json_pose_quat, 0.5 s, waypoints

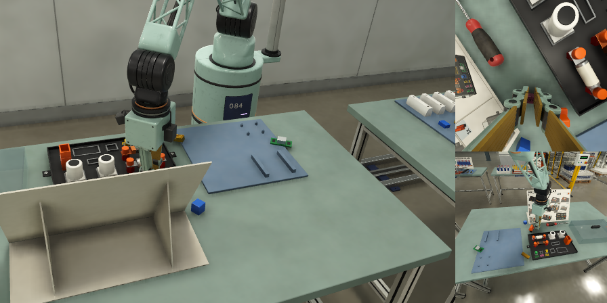R 736 -537 834, 0 0 -100, -77 64 0, 13. Base. Camera 1671 -789 1617, -74 37 -56, 38 92 10
{"arm": {"position": [0.736, -0.537, 0.834], "rotation": [0.001, 0.425, -0.905, -0.001], "gripper": 0.013}, "base": [0.000, 0.000, 0.000]}

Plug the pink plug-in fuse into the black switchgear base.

{"arm": {"position": [0.671, -0.530, 0.888], "rotation": [0.001, 0.321, -0.947, 0.000], "gripper": 0.000}}
